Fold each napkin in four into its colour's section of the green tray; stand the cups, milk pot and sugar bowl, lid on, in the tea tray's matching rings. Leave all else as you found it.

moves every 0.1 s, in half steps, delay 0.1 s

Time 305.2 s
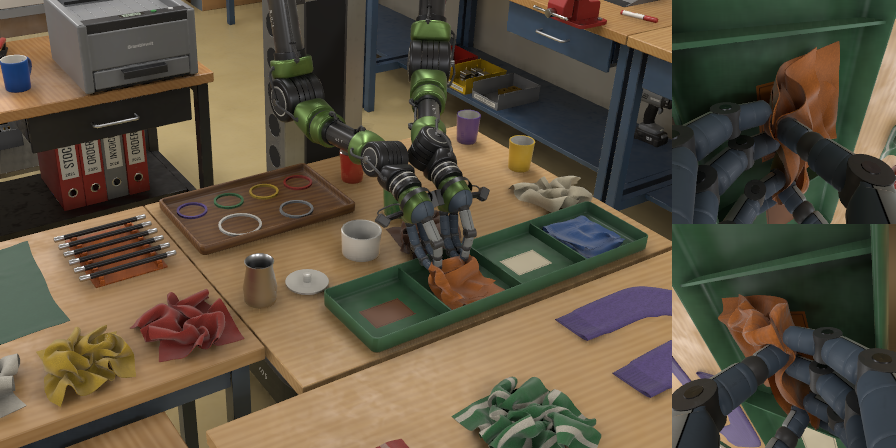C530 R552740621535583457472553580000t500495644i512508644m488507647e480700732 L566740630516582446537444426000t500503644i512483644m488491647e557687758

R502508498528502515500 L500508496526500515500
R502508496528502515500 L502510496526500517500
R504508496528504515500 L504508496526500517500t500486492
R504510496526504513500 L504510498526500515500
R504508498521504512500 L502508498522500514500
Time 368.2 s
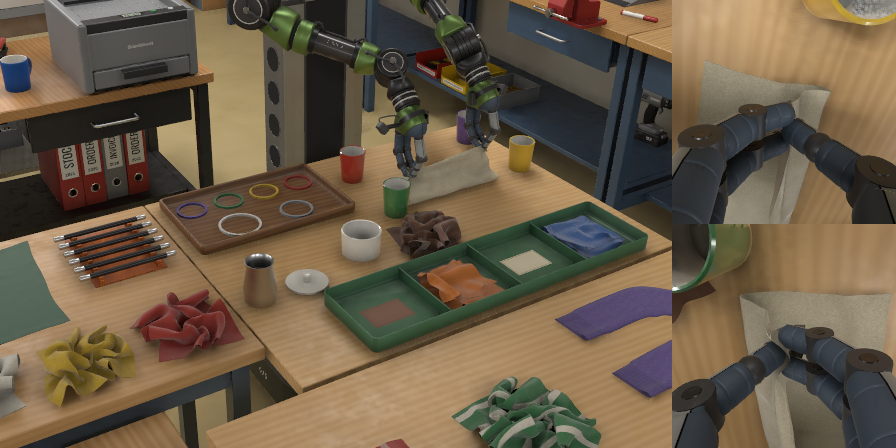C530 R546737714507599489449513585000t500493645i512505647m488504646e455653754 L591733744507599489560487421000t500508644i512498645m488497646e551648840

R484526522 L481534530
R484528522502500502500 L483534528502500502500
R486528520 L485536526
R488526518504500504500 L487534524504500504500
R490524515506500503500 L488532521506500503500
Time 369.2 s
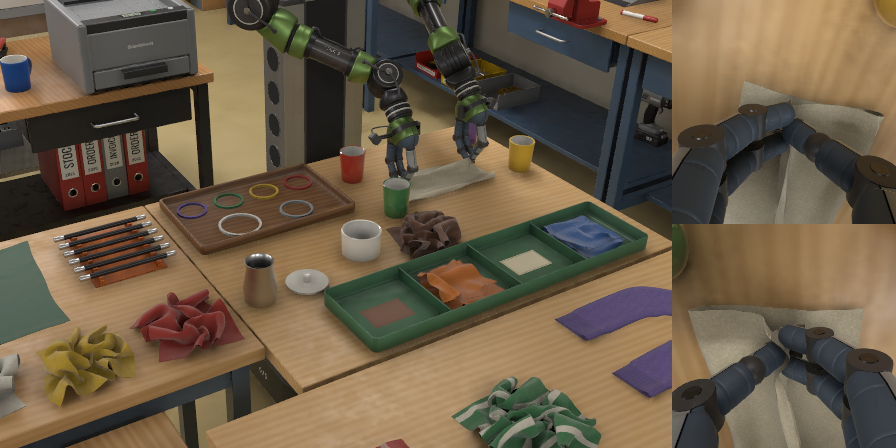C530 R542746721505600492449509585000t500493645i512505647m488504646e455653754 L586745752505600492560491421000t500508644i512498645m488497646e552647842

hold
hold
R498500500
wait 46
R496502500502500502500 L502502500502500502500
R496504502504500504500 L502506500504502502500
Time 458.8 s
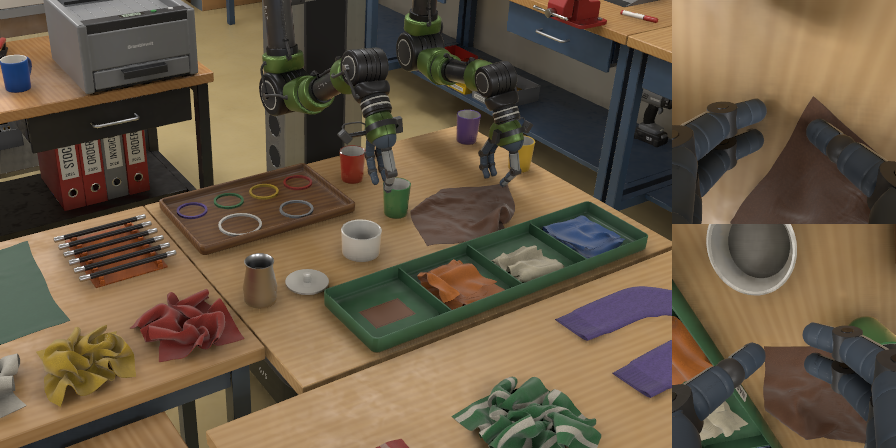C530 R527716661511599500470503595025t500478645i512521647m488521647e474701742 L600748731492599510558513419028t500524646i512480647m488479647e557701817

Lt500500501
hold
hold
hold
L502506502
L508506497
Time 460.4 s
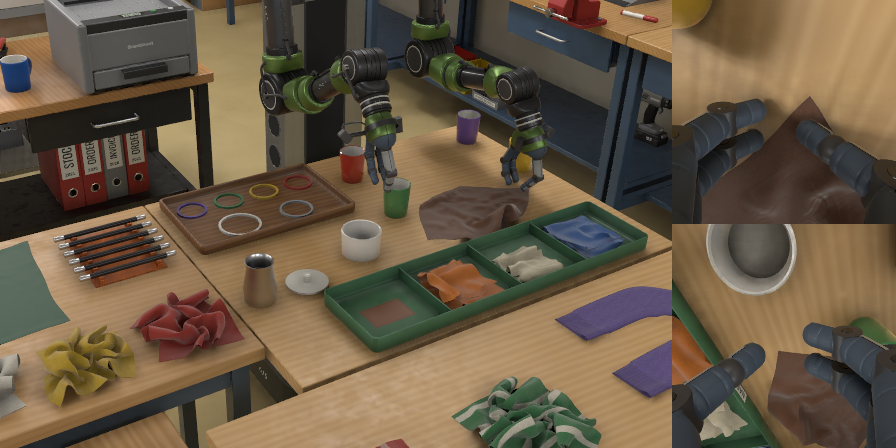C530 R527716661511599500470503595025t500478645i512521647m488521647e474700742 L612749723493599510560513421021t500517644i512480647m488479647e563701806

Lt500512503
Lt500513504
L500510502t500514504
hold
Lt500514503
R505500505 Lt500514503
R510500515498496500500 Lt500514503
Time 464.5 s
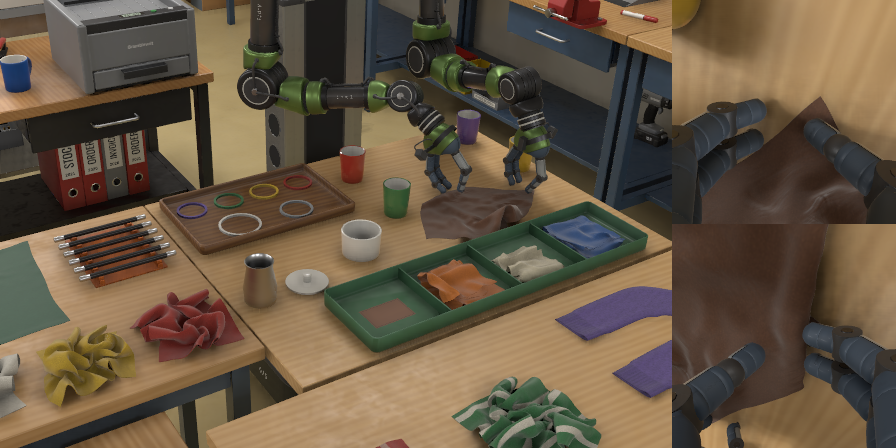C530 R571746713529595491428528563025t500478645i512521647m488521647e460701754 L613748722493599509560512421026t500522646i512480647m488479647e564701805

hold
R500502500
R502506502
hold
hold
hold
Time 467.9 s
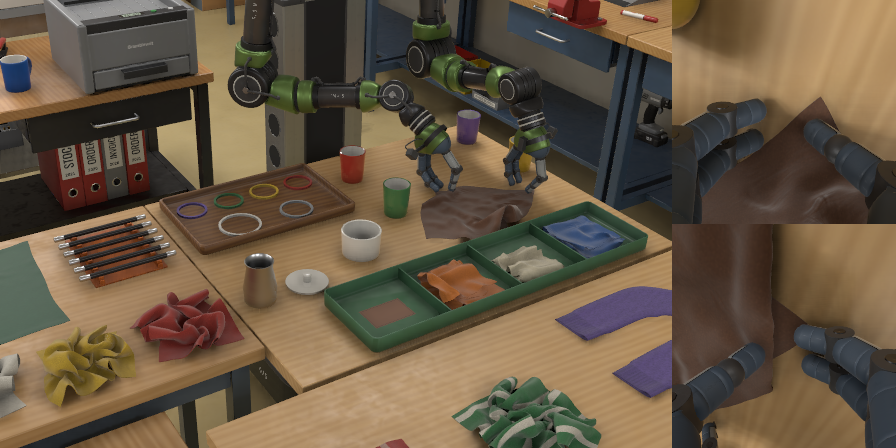C530 R566749719529595490428529563021t500478645i512515645m488519646e454700755 L613748722493599509560512421026t500522645i512480647m488479647e564701805

R493512505i500520505
Ri500521505 Lt500508502
Ri500522505m500503501
Ri500522505m500504501
Ri500523505
Ri500524505
R494512503i500525505m500504501 L496512504
R491512505504500500500i500525505 L493508509
R483512510504502500500i500526505 L488506518
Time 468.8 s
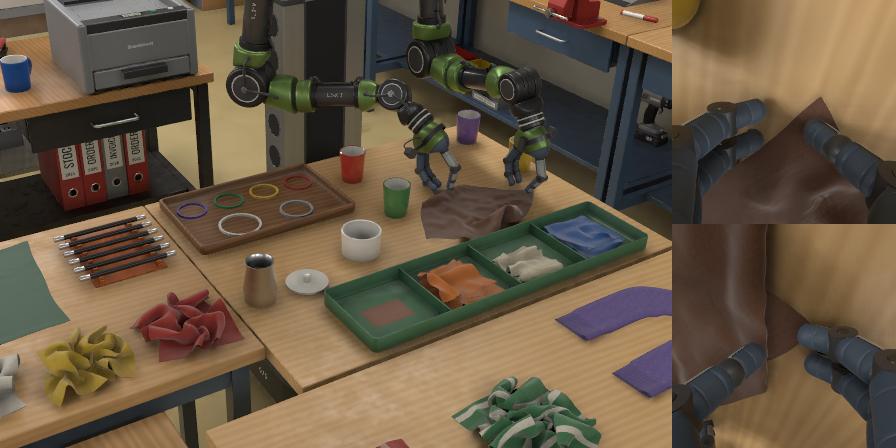C530 R565748719529595490428529563024t500478645i512518645m488521647e452700755 L613748722493599509560512421026t500523645i512480647m488479647e564701805

R478512515506504499500i500526505 L481506526
R470512520508504499500 L472504536t500504502
R464514522510504499500i500527504 L465504544t500500501
R461516525510506499500i500527504m500499499 L461502549t500498501
R459518525510506499500i500528504m500498499 L460502551502500504500t500496500
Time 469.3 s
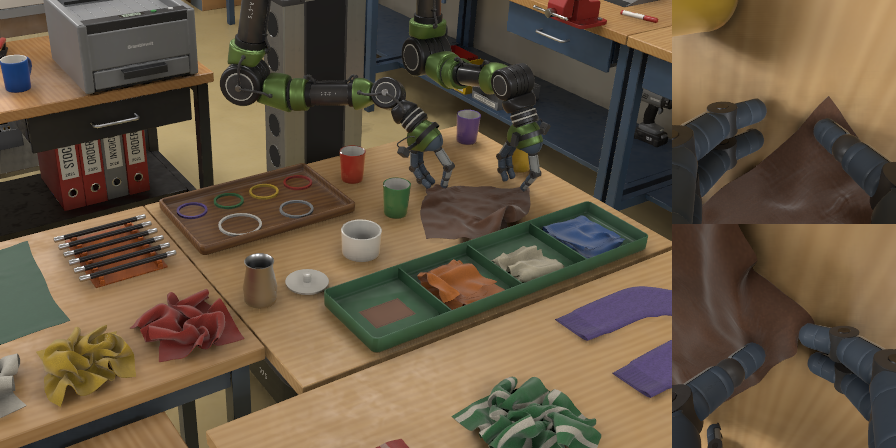C530 R562748722530595494429527565025t500478645i512519646m488524647e449699756 L609748727493599509560512421033t500529647i512480647m488479647e561701810

R459518525508506499500 L460500551t500495500
R457518525506506499500i500529504m500498500 L460500551t500495499
R455520525506506499500i500530505m500499500 L459498549502500502500t500496499
R454520523506506501500 L461500549t500496499
R454520521504506502500i500531505 L461500549t500498499
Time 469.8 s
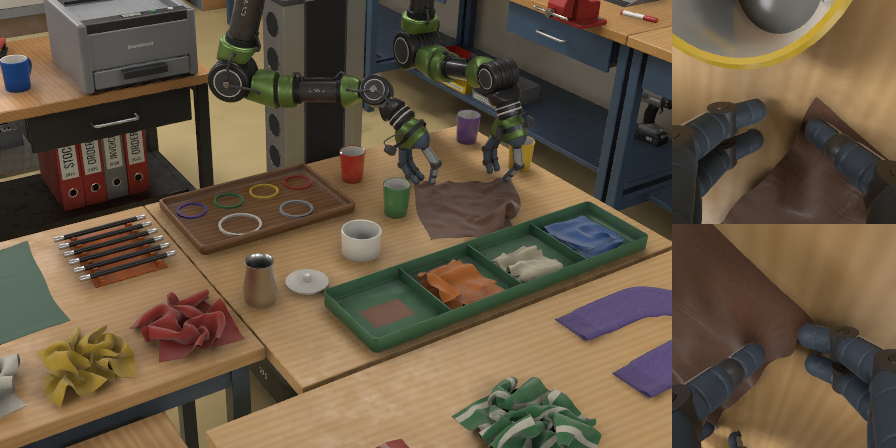C530 R555748726531595496432525569024t500478645i512518645m488521646e441698756 L602748737492599510560513421027t500523647i512480647m488479647e556700820

R454520521504508502500i500532505 L461504549
R454522521504508502500i500533505 L461506549t500500499
R456522521504508502500i500534505 L461506549
R456522521504506502500i500535505 L461506549
R458520521504506504500 L462506551
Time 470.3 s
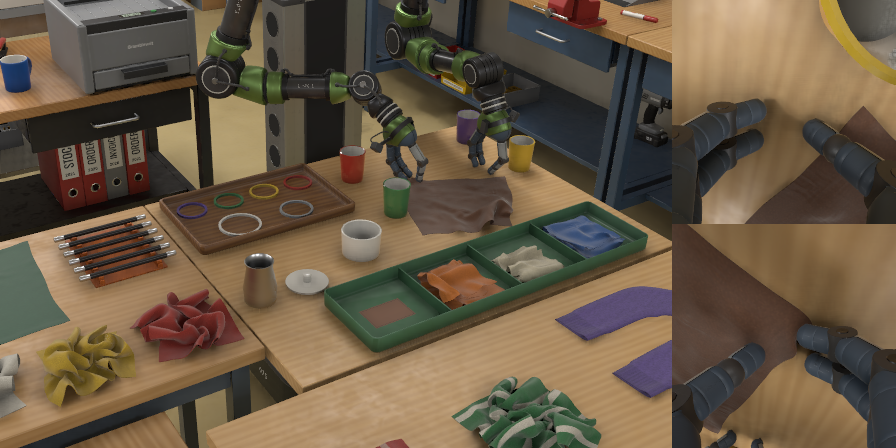C530 R548748730531595497435524572023t500478645i512517645m488521646e434695756 L594749747492599511560513421025t500522645i512480647m488479647e551698831

R460520521i500536504 L462508551t500501500
R462520521504504504500i500537504 L462508553
R464520520504506504500 L462506553
R464520518i500537504 L464502553t500500501
R466518520504506504500i500538504 L464500553
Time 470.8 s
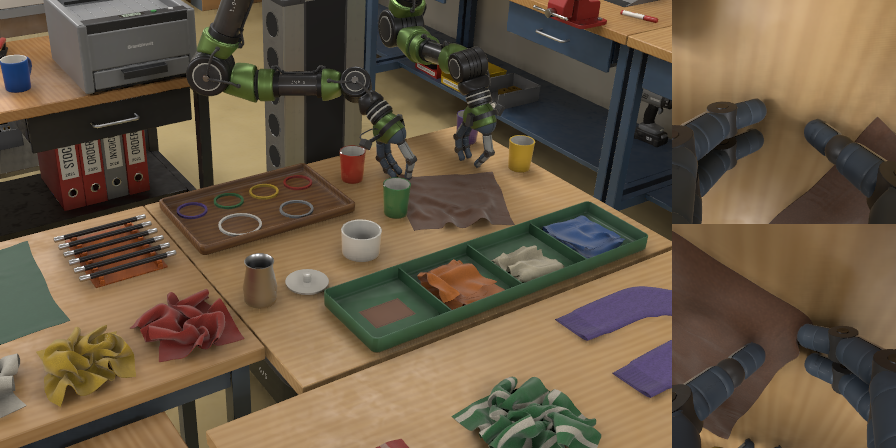C530 R542748734530595498437522575024t500478645i512518645m488521646e429693755 L587749756492599510560512421026t500523645i512480647m488479647e546694843

R468518520 L464498553
R468518522502506502500i500538504 L464500551
R470518522502506502500 L466500550
R472516519 L467500548t500499500
R476516517502506502500 L469500546
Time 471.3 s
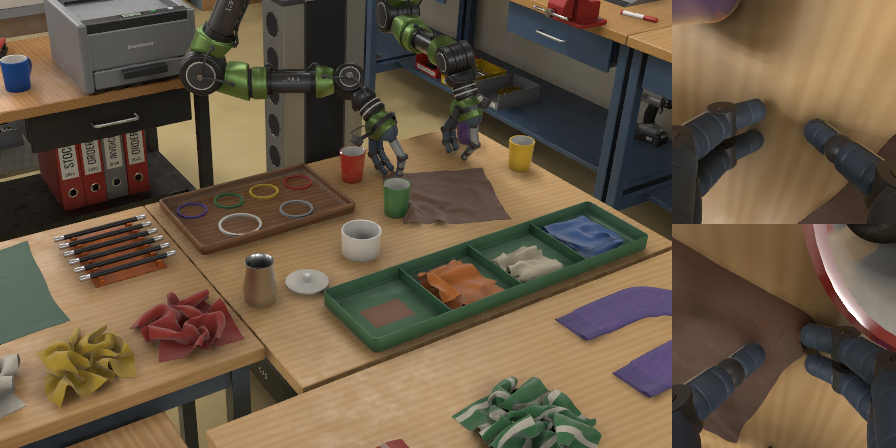C530 R537748737529596498439520577025t500478645i512520645m488521646e425691751 L580748767492599510560513421026t500523646i512480647m488479647e544688854

R480516516 L474502539
R484514514 L480504533
R487514510 L486506522
L491504513
Ri500533503
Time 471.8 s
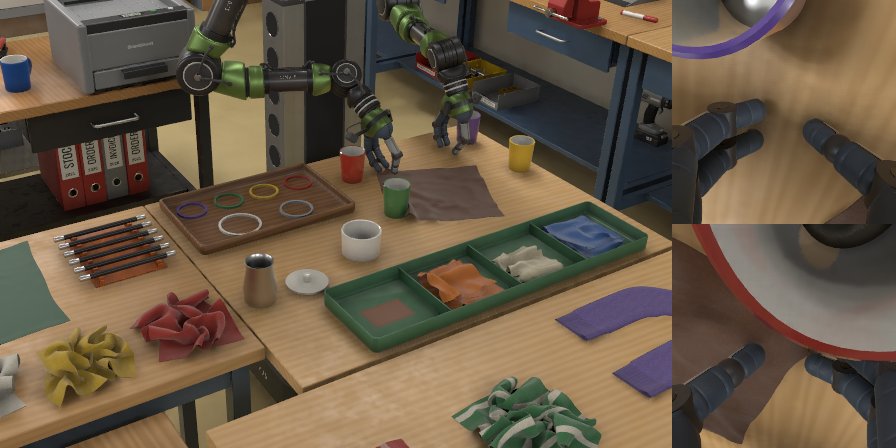C530 R534748740528596498441519578026t500478645i512523646m488521646e423690748 L576748773492599510560513421025t500522646i512480647m488479647e545683863

R492516503i500532503
hold
Ri500531503
hold
R494514503t500499500 L498502502t500501500i500499500
R492510503i500530503 L500494500
R492506503500502500500 L503486494
R494500503500504502500i500529503 L509476487500502500500
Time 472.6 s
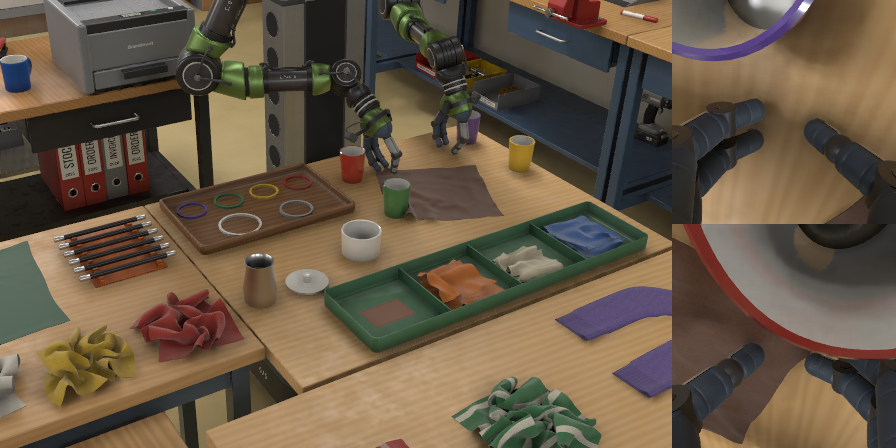C530 R534747740528596498441519578028t500478645i512525647m488521646e423690748 L575748774492599511560513421027t500523646i512479647m488479647e545682864

R496498500503510506500i500526503 L511472477498504498500
R498496498503516512500i500521502 L516472466494508497500
R500494496504522516500i500515501 L521476453491512495500
R503494492504526520500i500508501 L524480443489512493500
R505492491504526520500i500501501 L525484437489514493500
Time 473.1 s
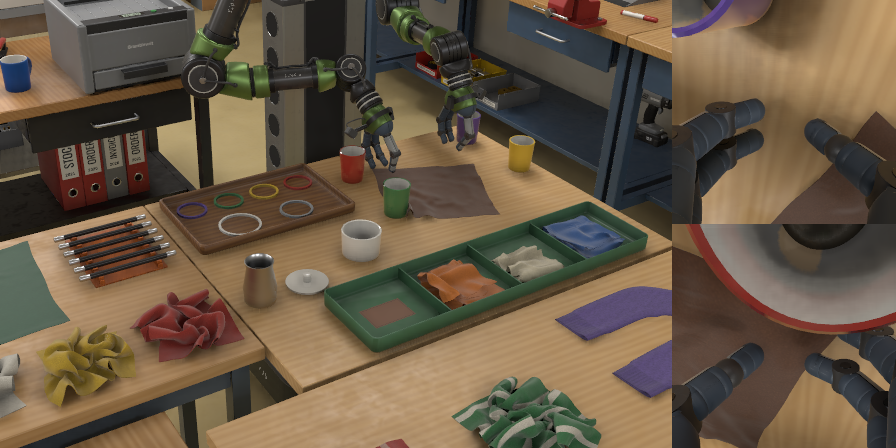C530 R533746740522598497447514583039t500477645i512546650m488521646e425692748 L578743768494600508556510418027t500523646i512479647m488479647e545684860

R505492489505528522500i500481498 L527488434489514493500
R503494492506528519500i500478497 L527492434491512493500
R499496492506530519500i500479496 L525498437493510495500
R497500494506532515500 L523504441496506496500
R495504495504534514500 L524510443
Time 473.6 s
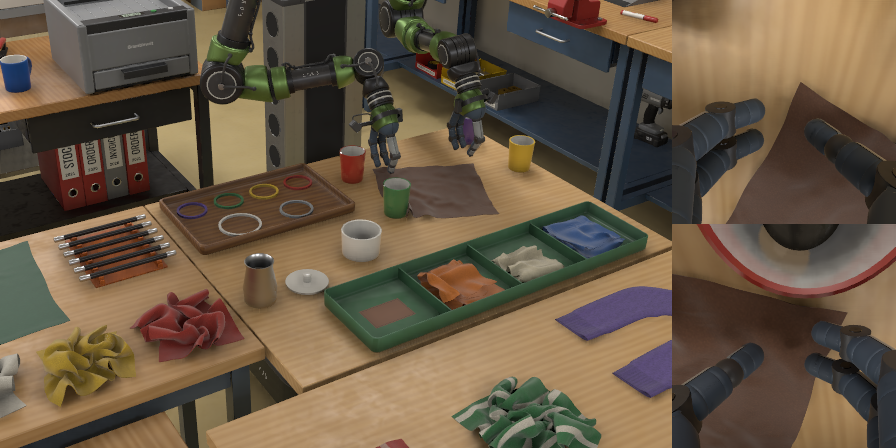C530 R534745738509600498461505592029t500477645i512527648m488521646e436696749 L583741756499600502550503413027t500523646i512479647m488479647e547690851

R496508496503534512500 L520516451
R496512498503530510500 L514522464
R498516498503522508500i500499500 L508526479
R498518500501514506500 L503528492
R498518500 L502522496
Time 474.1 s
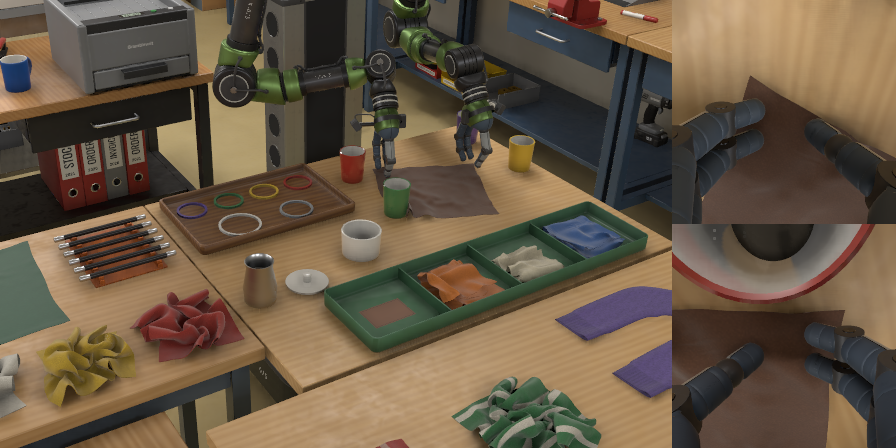C530 R533747737501600500482500598027t500477645i512522647m488521646e443698750 L587745747499600502549502413027t500523646i512479647m488479647e549694842

L500514500
hold
hold
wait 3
L500500498
R498500502 L500502498
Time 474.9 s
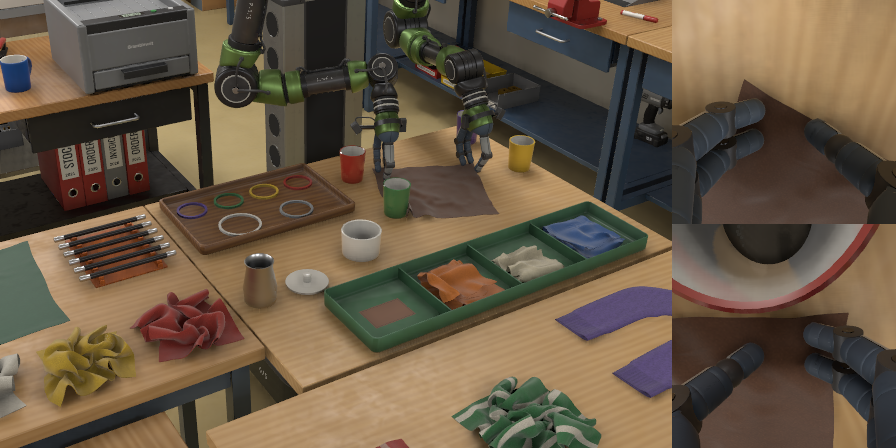C530 R533749737500600500484500599027t500477645i512522647m488521646e444698750 L587747746499600501549501413027t500523646i512479647m488479647e549694842

hold
hold
hold
R498496504 L494498503
R499492506 L491498505
R499492508 L489498505
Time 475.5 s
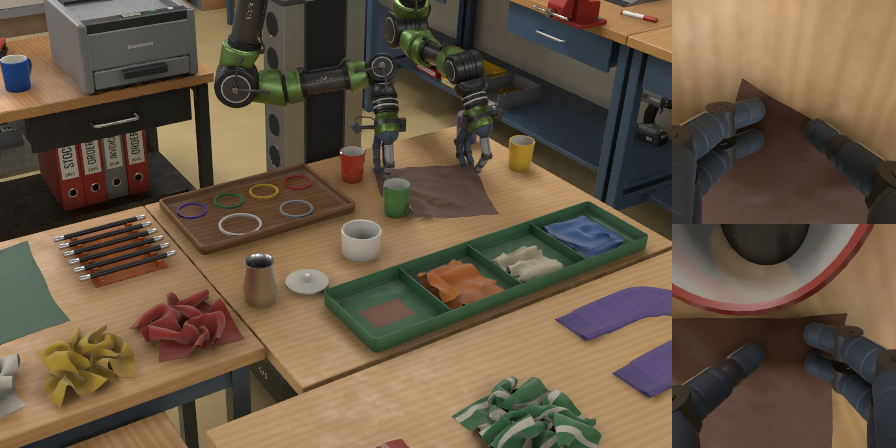C530 R532749738500600500484500599027t500477645i512522647m488521646e444698750 L587748746499600501549501413027t500523646i512479647m488479647e549695842

R499494510 L489500505
R497496512 L493500505
R497500512 L495502505
R497500510
L496502502
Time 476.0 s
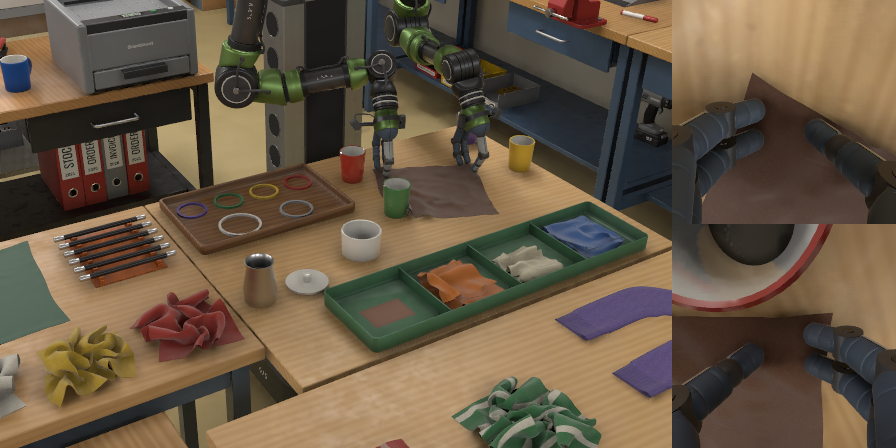C530 R532748740500600500484500599027t500477645i512522647m488521646e444698750 L585748747499600501549501413027t500523646i512479647m488479647e550694844

hold
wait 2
R500500500
R500504500 L500502500
R500506500 L500506500
R500508500 L500510500
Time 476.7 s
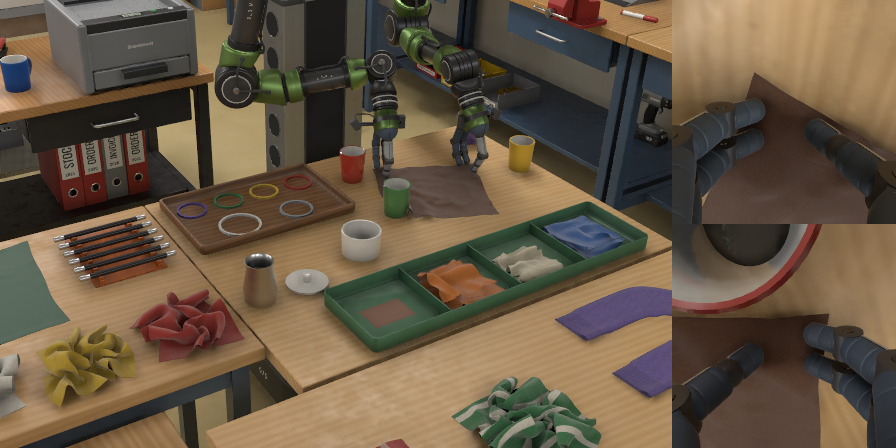C530 R532748740500600500484500599027t500477645i512522647m488521646e444698749 L585748747499600501549501413027t500523646i512479647m488479647e550694844

R500508500 L500510500
R498508500 L500510502
R498508500 L498512502
R498508500
Lm500499500
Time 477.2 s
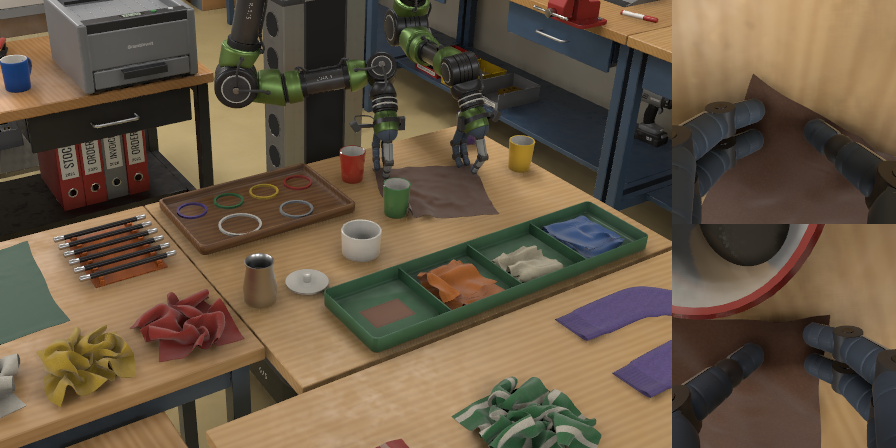C530 R532749740500600500484500599026t500477645i512521646m488521646e444698749 L585749747500600501549501413027t500523645i512479647m488479646e550694844

hold
Rm500501501 L500510502
Rt500500501
hold
Ri500501501
hold
Rt500504500i500496500m500496500 Lt500497500i500504500m500503500
Rt500505500i500495500m500495500 Lt500496500i500505500m500504500
R498506500t500505500m500495500 L498508502
Rt500505500i500495500m500495500 Lt500496500i500504500m500504500
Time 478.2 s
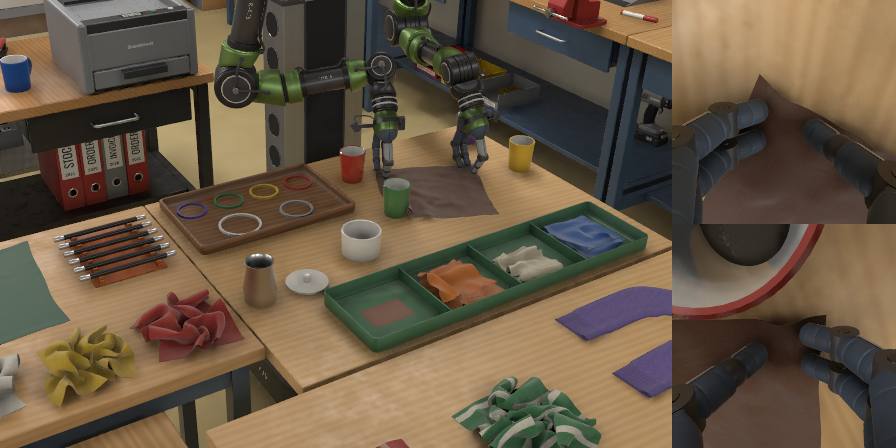C530 R532749740500600499484501599020t500481645i512518646m488518646e444698749 L585749747500600500549500413023t500521645i512482646m488481646e550694844

Rt500505500i500496500m500495500 Lt500495500i500504500m500504500
Rt500505500i500496500m500495500 Li500504500
Rt500505500i500496500m500495500 Lt500495500i500504500m500504500
Rt500504500i500496500m500495500 Lt500495500i500504500m500504500
Rt500504500i500496500m500495500 Lt500495500i500504500
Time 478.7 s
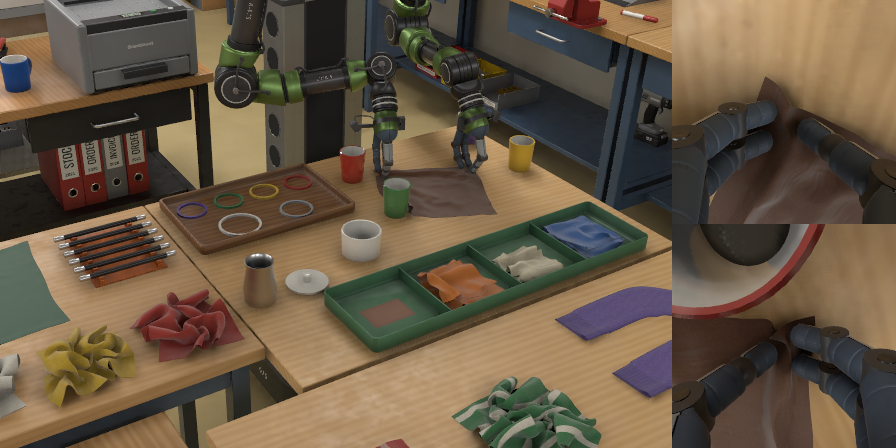C530 R532749740500600499484501599008t500487645i512513646m488512647e444698749 L585749747500600500549500413014t500518645i512487646m488486646e550694844

Rt500505500i500496500m500495500 L498508504t500495500i500504500m500504500
Rt500499500i500496500m500495500 Lt500495500i500504500m500504500
Rt500498500i500496500m500501500 Lt500495500i500504500m500504500
R498506500i500496500 Lt500495500i500504500m500504500
Ri500496500m500503500 Lt500495500i500505500m500504500
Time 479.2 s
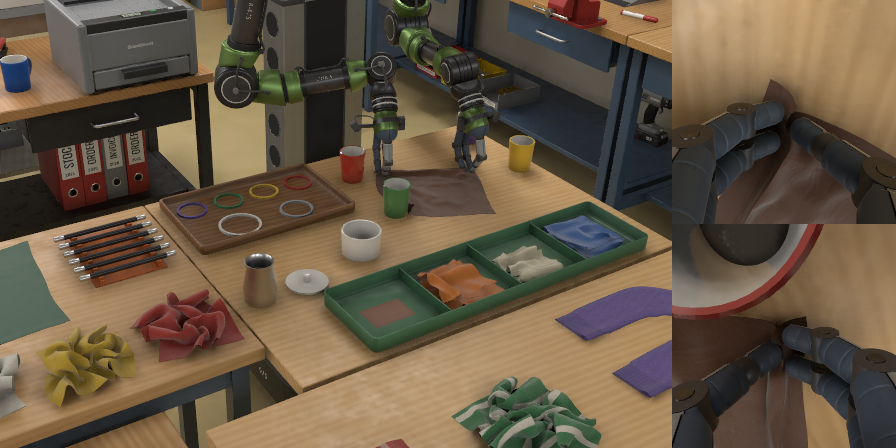C530 R532749740500600500484500599001t500489645i512507646m488507646e444698749 L585749747500600500549500413004t500513646i512492646m488491646e550694844

Ri500496501 Lt500495500i500505500m500504500
R498506500i500496501 Lt500495500i500505500m500504500
Ri500496501 Lt500494500i500506500m500505500
Rt500502500i500499500m500499500 Lt500493499
Rt500506498i500498498m500496499 Lt500496499i500503499m500502499
